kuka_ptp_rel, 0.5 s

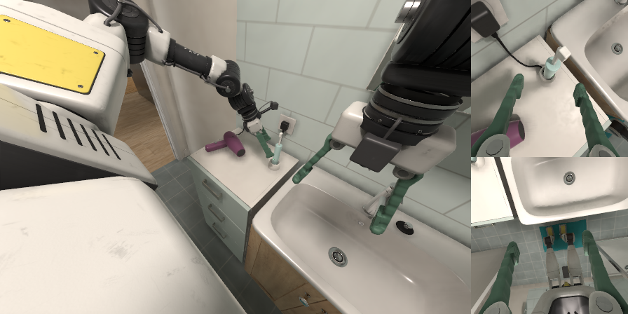R joints 157 -2 -90 97 -84 35 -169, 432 41 324, 0 0 -100, 0 -100 0, 124. L joints -29 132 38 98 -28 16 96, 676 335 131, 33 -38 -86, -74 -67 1, 100. Torso joints 402. Camera 192 58 576, 51 51 -69, 70 -71 0

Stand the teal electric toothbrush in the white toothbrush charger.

R: PTP_REL {A1 -0.01, A2 -0.02, A3 -0.02, A4 -0.05, A5 0.01, A6 0.00, A7 -0.06}
L: PTP_REL {A1 5.97, A2 -4.42, A3 -1.99, A4 3.16, A5 -3.45, A6 1.76, A7 -2.07}
